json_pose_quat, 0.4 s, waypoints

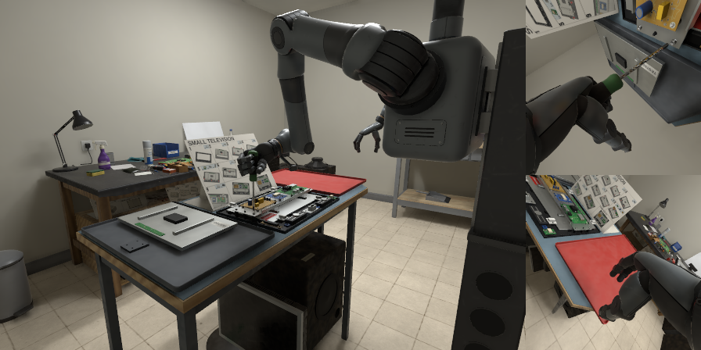R 447 -535 184, 0 1 -100, 86 51 0, 63, tips 16 7 123, 27 86 125, 6 86 125, -16 86 121. L 496 234 187, -39 89 -24, -91 -34 22, 28, tips 16 6 124, 24 -38 69, 6 -39 65, -13 -38 59. Base. Camera -131 809 370, 67 -71 -22, -73 -69 -1
{"right": {"position": [0.447, -0.535, 0.184], "rotation": [0.002, -0.493, -0.870, -0.002], "gripper": 0.063, "thumb": [0.016, 0.007, 0.123], "index": [0.027, 0.086, 0.125], "middle": [0.006, 0.086, 0.125], "ring": [-0.016, 0.086, 0.121]}, "left": {"position": [0.496, 0.234, 0.187], "rotation": [0.274, -0.605, 0.503, 0.554], "gripper": 0.028, "thumb": [0.016, 0.006, 0.124], "index": [0.024, -0.038, 0.069], "middle": [0.006, -0.039, 0.065], "ring": [-0.013, -0.038, 0.059]}, "base": [0.000, 0.000, 0.000]}

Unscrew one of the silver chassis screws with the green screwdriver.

{"right": {"gripper": 0.062, "thumb": [0.017, 0.008, 0.123], "index": [0.027, 0.085, 0.125], "middle": [0.006, 0.087, 0.125]}, "left": {"position": [0.513, 0.239, 0.186], "rotation": [0.355, -0.522, 0.587, 0.507], "gripper": 0.029, "thumb": [0.017, 0.006, 0.124], "index": [0.024, -0.039, 0.068], "middle": [0.006, -0.040, 0.060]}}
